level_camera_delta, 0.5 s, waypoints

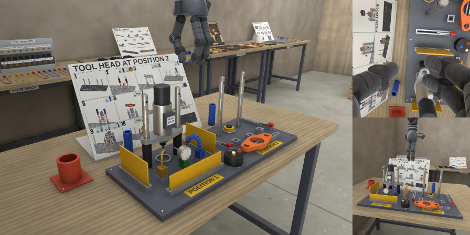R 38 125 819, 0 100 1, 66 1 -75, 33, tips 0 -29 176, 15 27 178, -15 27 178. Base. Camera 1213, 0 36 93, 100 0 0

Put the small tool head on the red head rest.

R433511381499500500499t500500500i500500500m500500500 B500500500
